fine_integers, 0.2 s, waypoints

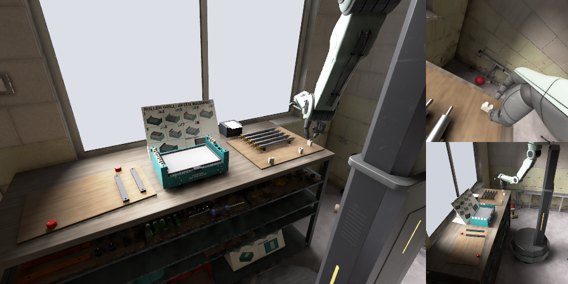R 537 -416 75, -1 2 -100, -11 -99 -2, 16, tips 19 31 149, 20 81 150, 8 52 90, -13 48 80. Base. Camera -350 574 633, 83 -34 -44, -38 -92 -1
53677,-41643,7539,-31155,1749,229,1637,1925,3124,14854,2046,8126,14979,789,5215,8956,-1331,4811,7951,0,0,0

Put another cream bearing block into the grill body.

53860,-41788,7199,-31344,1773,86,1663,1922,3131,14855,2034,8106,14973,779,5223,8974,-1333,4810,7960,1,1,1
